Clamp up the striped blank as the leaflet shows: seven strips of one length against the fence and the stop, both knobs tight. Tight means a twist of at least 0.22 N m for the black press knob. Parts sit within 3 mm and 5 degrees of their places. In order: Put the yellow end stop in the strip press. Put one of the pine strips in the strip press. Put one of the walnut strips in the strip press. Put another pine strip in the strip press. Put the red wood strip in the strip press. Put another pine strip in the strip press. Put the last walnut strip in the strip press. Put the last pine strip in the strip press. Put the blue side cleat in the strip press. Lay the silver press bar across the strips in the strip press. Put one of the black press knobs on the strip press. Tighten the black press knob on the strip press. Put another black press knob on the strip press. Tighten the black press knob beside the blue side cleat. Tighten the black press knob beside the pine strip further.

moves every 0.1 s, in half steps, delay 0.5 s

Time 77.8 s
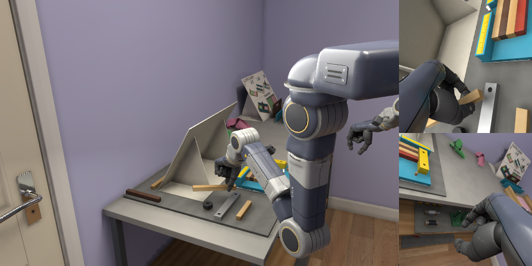C520 R640619521491598515451482585011t515529624i515566626m506544574r490540566l479540559e656626437 L524637495485599498526502403002t514466624i516441626m507456564r490459557l479460552e559626409

L588492584501464498500
L592502579502466501500
L593512575501468503500t507466484r500499499
L575518559501476504500
L551522538501484503500
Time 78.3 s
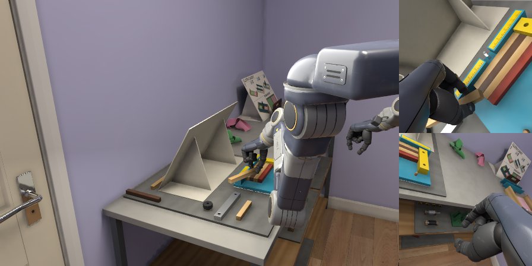C520 R640619521491598515451482585011t515529624i515566626m506544574r490540566l479540559e656626437 L549631516495600495569500428003t514466624i516441626m507455563r490458556l478458551e554623431

L526516517502490501500
L507506504
hold
hold
hold
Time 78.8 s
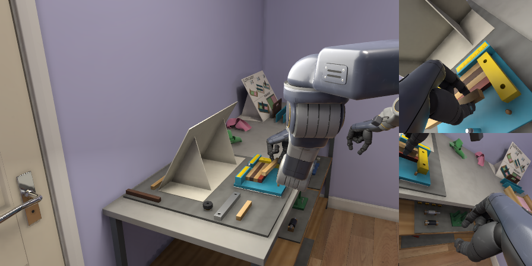C520 R641619521491598515451482585011t515529624i515566626m506544574r490540566l479540559e656626437 L573634536493600494586503450003t515466624i516442626m507455563r490457556l478458551e566609457

hold
hold
L497498497
hold
hold
L499500497
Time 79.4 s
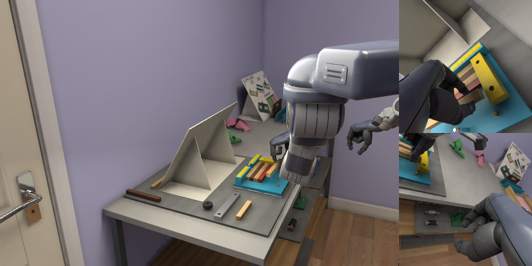C520 R640619521491598515451482585011t515529624i515566626m506544574r490540566l479540559e656626437 L575636538493600494588503452003t515466624i516442626m507455563r490457556l478458551e569607459

hold
L499506496500498500500
L500520494500494500500
L502530494500492500500
L501530496
L501524498
L500514500
